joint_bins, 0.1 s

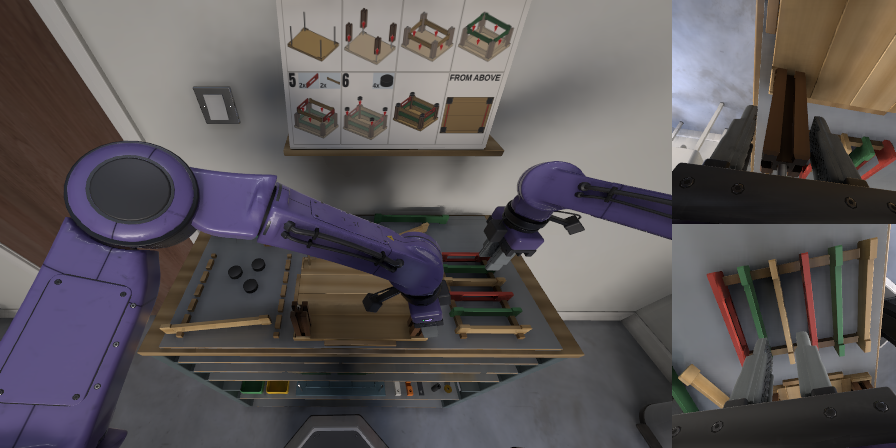R joints 158 60 18 112 -40 -88 -34, 451 -360 132, 0 0 -100, -100 2 0, 26. L joints 123 -8 66 98 -44 -48 11, 336 -192 92, -1 -34 -94, 100 -2 0, 53. Torso joints 754. Base. Camera 130 -2 591, 69 -1 -72, -1 -100 0

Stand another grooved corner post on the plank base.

128 128 128 128 128 128 128 72 128 128 128 128 128 128 128 153 128 128 128 128
